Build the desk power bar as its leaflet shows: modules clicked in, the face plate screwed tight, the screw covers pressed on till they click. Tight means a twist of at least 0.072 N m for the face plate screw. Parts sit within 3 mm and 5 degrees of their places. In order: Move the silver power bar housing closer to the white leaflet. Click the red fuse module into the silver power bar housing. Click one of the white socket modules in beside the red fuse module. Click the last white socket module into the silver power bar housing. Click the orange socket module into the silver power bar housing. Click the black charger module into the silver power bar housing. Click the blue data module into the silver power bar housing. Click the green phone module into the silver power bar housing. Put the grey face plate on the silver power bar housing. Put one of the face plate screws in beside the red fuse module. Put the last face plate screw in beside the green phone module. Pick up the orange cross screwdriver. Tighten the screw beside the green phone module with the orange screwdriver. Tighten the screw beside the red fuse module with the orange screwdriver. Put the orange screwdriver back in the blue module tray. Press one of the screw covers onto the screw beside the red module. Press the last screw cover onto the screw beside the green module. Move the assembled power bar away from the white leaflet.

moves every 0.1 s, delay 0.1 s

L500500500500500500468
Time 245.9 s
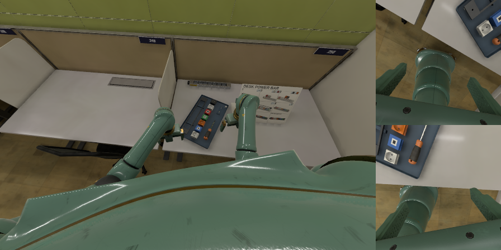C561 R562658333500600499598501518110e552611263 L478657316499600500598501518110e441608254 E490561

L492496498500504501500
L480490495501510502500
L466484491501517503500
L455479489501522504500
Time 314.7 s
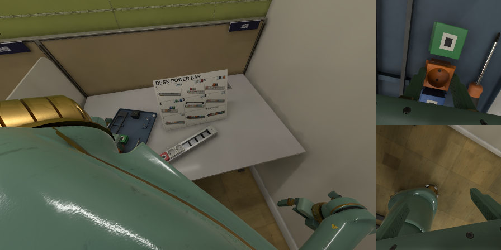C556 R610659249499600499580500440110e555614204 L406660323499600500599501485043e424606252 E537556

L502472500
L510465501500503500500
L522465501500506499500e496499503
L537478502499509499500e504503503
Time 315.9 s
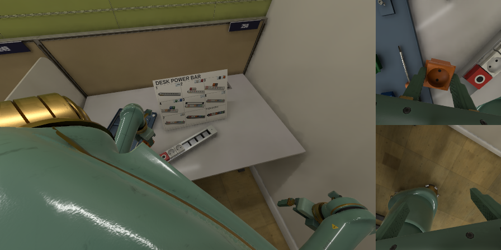C556 R610658248499600499580500440110e555614204 L453645325499600500584501446043e434610257 E537556

L554501503500514499500
L554501503500514499500
L554501504500513499500
L553501503500513499500
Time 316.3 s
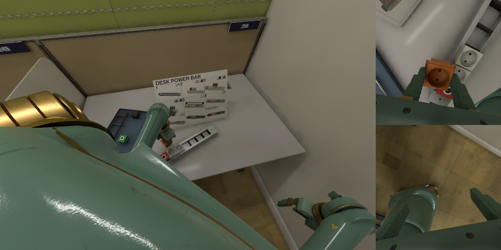C556 R610659248499600499580500440110e555614204 L476646327500600500571500429043e445613263 E537556

L551500502500513499500
L543500502500511499500
L532500502500509499500
L517500501
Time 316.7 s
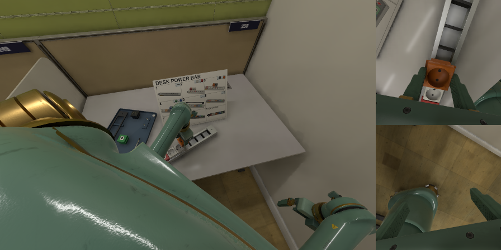C556 R610659248499600499580500440110e555614204 L496647328500600500557500418043e456614271 E537556

L505500500
hold
hold
L499508500
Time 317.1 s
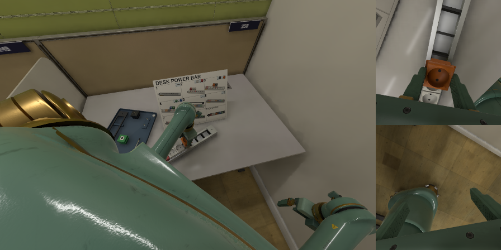C556 R610659248499600499580500440110e555614204 L499647329501600500555500416043e458614273 E537556

L499516500
L498517500
L499513500
L500512499
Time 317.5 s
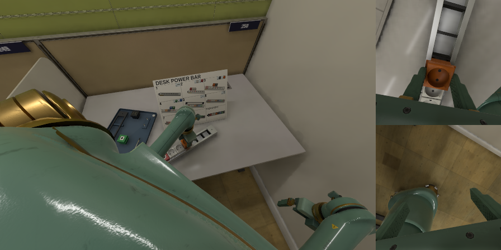C556 R610659248499600499580500440110e555614204 L499653329500600500555500417043e453614275 E537556

L500513499
L500513500
L499512500
L500508500
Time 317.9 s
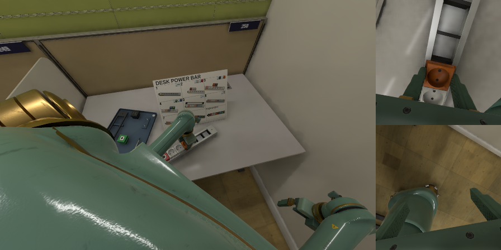C556 R610659248499600499580500440110e555614204 L499659329500600500555500417043e450614276 E537556

hold
L499505500
hold
L500500501500500500500
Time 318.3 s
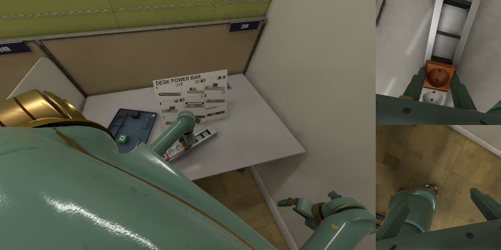C556 R610659249499600500580500440110e555614204 L499659329500600501555500417043e449614277 E537556

hold
hold
hold
L500500500
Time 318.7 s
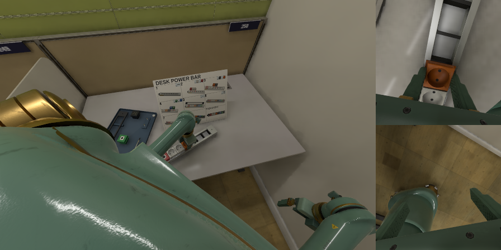C556 R610659249499600500580500440110e555614204 L499659329500600501555501417043e449614276 E537556

hold
hold
hold
L500500500500500500500
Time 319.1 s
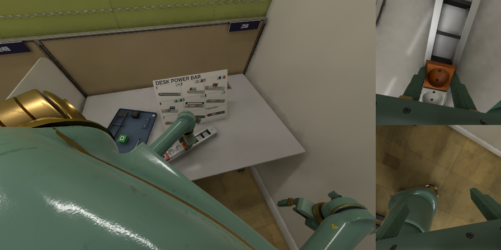C556 R610659249499600499580500440110e555614204 L499659329500600501555501417043e449614276 E537556

hold
hold
hold
hold
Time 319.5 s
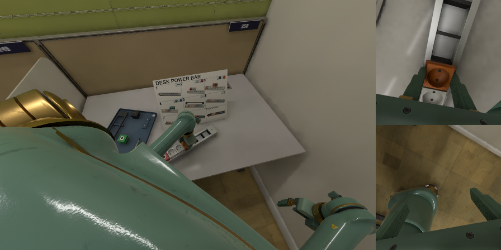C556 R610659248499600499580500440110e555614204 L499659329500600501555501417043e449614276 E537556

L500500500500500500515
hold
hold
hold
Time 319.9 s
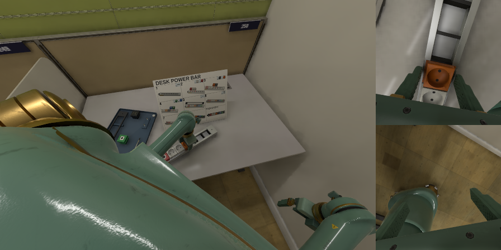C556 R610659248499600499580500440110e555614204 L499659329500600501555501417058e449614276 E537556

L500495500
L499485500499500499500
L494476502499499499508
L485470506500496500500
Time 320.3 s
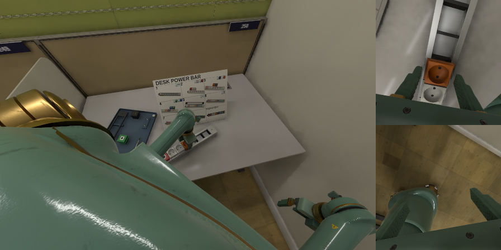C556 R610659248499600499580500440110e555614204 L498654329501600500555500417066e450614275 E537556

L474473511500493501500
L462484516500490501500
L454495520500487501500
L451498522500487501500
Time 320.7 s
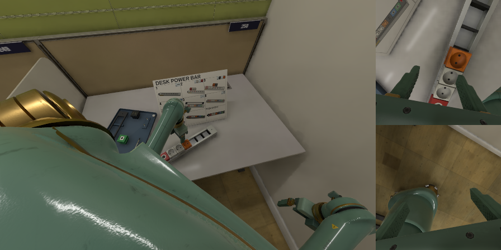C556 R610659249499600499580500440110e555614204 L485645334501600500565500424066e454614272 E537556

L452498522500488500500e483499510
L452498522500488500500e481498513
L452499522500488501500e481497514
L453499522500489501500
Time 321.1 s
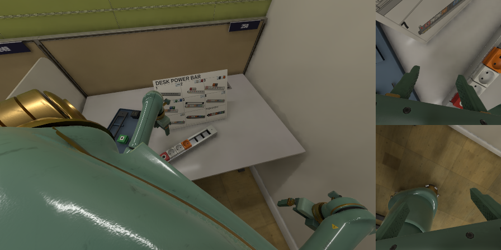C556 R610659248499600500580500440110e555614204 L465645344501600500578499437066e448614276 E537556

L454498523500490500500
L454498525500490500500
L456500527500490501500
L457501529501490501500
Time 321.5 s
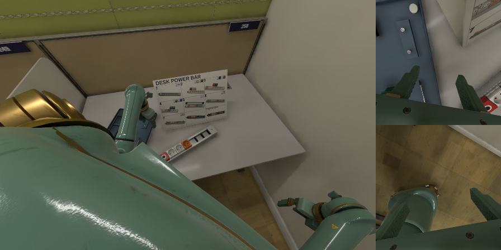C556 R610659248499600500580500440110e555614204 L444644354501600499587499450066e439611284 E537556

L459502531501489501500
L462503534501489501500
L464505537501488501500
L466506539501486501500
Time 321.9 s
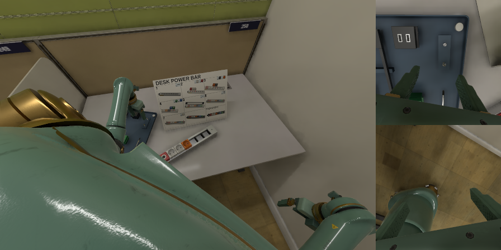C556 R610659248499600500580500440110e555614204 L427646368501600499594499465066e431606295 E537556

L471506537501486500500
L478505530501489501500
L486504520501493501500
L494501509
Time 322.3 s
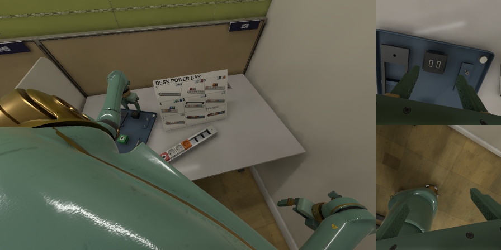C556 R610659248499600499580500440110e555614204 L415648382501600499599499483066e426597310 E537556

hold
L500500500
hold
hold
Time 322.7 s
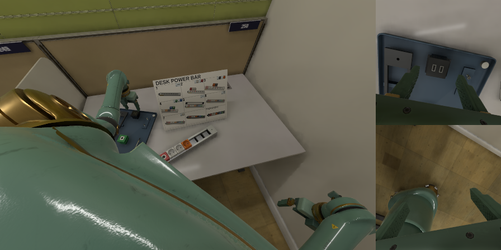C556 R610659248499600499580500440110e555614204 L414648384501600500599499484066e426596312 E537556

L500509498500500501500
L499518497500499501500
L499519498
L499515499
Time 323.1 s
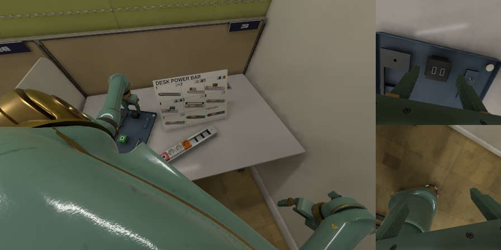C556 R610659248499600499580500440110e555614204 L414654383500600500599500485066e425596312 E537556

L500513500
L500511500
L500506500
hold
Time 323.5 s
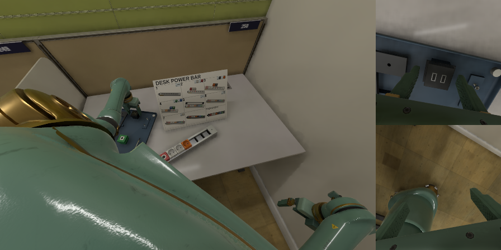C556 R610659248499600499580500440110e555614204 L414659383500600500599500485066e426596312 E537556

hold
L500500499500500500460
L500500500500500500460
L500499500500500500460
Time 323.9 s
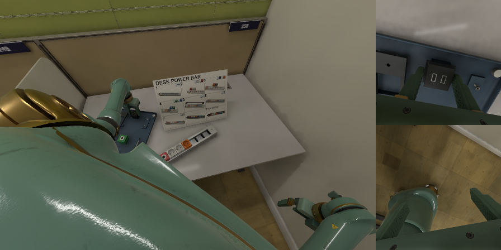C556 R610659248499600499580500440110e555614204 L414659383500600500599500485043e426596312 E537556

L500499500500500500490
L500500499500500500490
L500500500500500500490
L500499500
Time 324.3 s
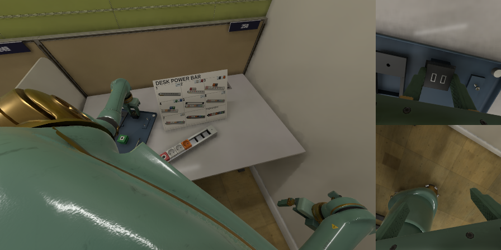C556 R610659248499600499580500440110e555614204 L414659383500600500599500485043e426596312 E537556

hold
hold
hold
hold
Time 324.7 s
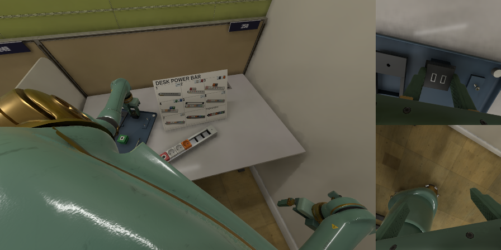C556 R610659248499600499580500440110e555614204 L414659383500600500599500485043e426596312 E537556

L500487500
L501473499
L506464493500501500500
L512462485499504500500
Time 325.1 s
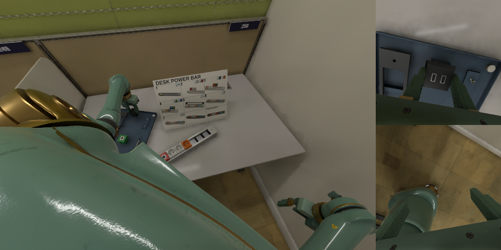C556 R610659248499600499580500440110e555614204 L415652383500600500599500485043e425596311 E537556

L520472473499506500500
L528485464499508500500
L532491460499510500500e524523469
L533492460499510499500e524519470
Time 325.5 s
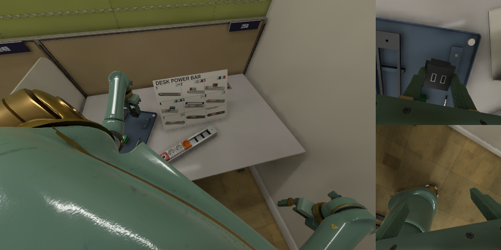C556 R610659248499600499580500440110e555614204 L425641371499600501597501475043e430603301 E537556

L535493463499510499500e507512470
L537494465499511500500e484504472
L539495467499512500500e470496478
L542497469499512499500e466490487
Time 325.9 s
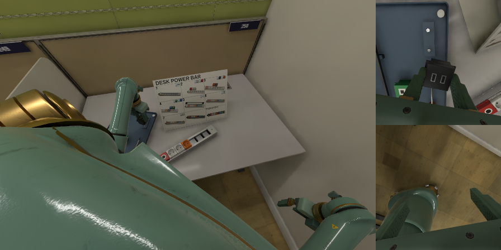C556 R610659248499600499580500440110e555614204 L440638355498600501591502460043e432609288 E537556

L546499473498512498500e469488499
L548501477498512498500e475487511
L549503482499511499500e484487520
L551505485499511499500e495490526
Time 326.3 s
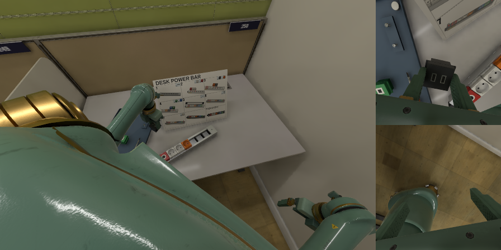C556 R610659248499600499580500440110e555614204 L460638344499600500583501444043e420604287 E537556

L552507488499512499500e512499522
L551508490500511499500e528508514
L552509491500511499500e536512509
L552509491500511499500e539511506
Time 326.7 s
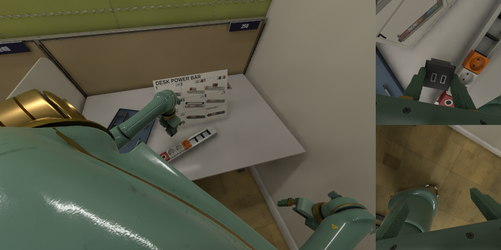C556 R610659248499600499580500440110e555614204 L482642340499600500573501431043e425604296 E537556

L551509491500512499500e540509504
L549509491500512499500e538507503
L541507492500511499500e532505502
L531505494500508499500
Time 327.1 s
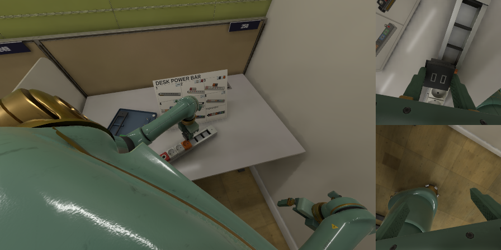C556 R610659248499600499580500440110e555614204 L503646336499600500560500420043e442608298 E537556

L517503496500504499500
hold
hold
hold
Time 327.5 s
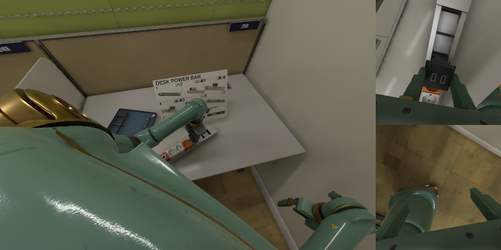C556 R610659248499600499580500440110e555614204 L509647335500600500555500417043e448608299 E537556

L499507500
L497515499
L498516499
L499513500501500500500
